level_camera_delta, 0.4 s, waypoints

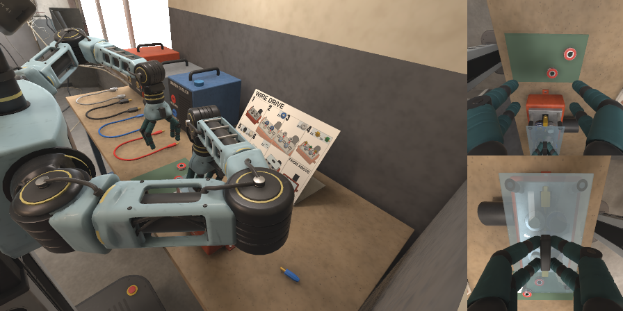R -54 493 516, 0 100 1, -76 0 -65, 7, tips 19 -11 130, 19 12 130, -19 12 130, -19 -11 130. L -217 455 706, 9 99 -11, 76 0 65, 74, tips 18 45 131, 19 -45 131, -19 -46 131, -19 45 131. Base. Camera 1456, 3 58 81, 100 -6 0

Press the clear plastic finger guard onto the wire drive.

R500498501500500500493t500525486i500463474m500465475r500535475 L501500501t500500500i500500500m500500500r500500500 B500500500
